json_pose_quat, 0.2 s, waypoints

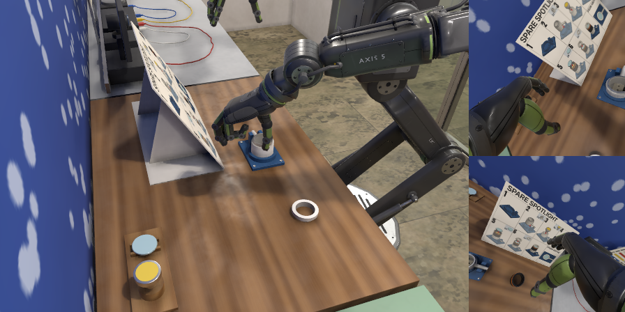R 417 40 310, 0 0 -100, 100 1 0, 96, tips 15 -12 123, 21 106 124, 4 106 125, -13 107 122, -28 104 102. L 450 380 174, 0 0 -100, -90 43 0, 72, tips 15 -3 124, 24 -90 125, 7 -90 126, -10 -41 66, -22 -39 60. Base. Camera 564 1032 658, -11 -78 -62, -99 14 0
{"right": {"position": [0.417, 0.040, 0.310], "rotation": [0.000, 0.704, 0.710, -0.001], "gripper": 0.096, "thumb": [0.015, -0.012, 0.123], "index": [0.021, 0.106, 0.124], "middle": [0.004, 0.106, 0.125], "ring": [-0.013, 0.107, 0.122], "little": [-0.028, 0.104, 0.102]}, "left": {"position": [0.450, 0.380, 0.174], "rotation": [0.002, 0.536, -0.844, 0.001], "gripper": 0.072, "thumb": [0.015, -0.003, 0.124], "index": [0.024, -0.090, 0.125], "middle": [0.007, -0.090, 0.126], "ring": [-0.010, -0.041, 0.066], "little": [-0.022, -0.039, 0.060]}, "base": [0.000, 0.000, 0.000]}

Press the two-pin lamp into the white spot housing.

{"right": {"position": [0.416, 0.029, 0.310], "rotation": [0.000, 0.707, 0.707, -0.001]}, "left": {"gripper": 0.073, "ring": [-0.010, -0.040, 0.065], "little": [-0.021, -0.039, 0.060]}, "base": [0.002, 0.010, -0.003]}
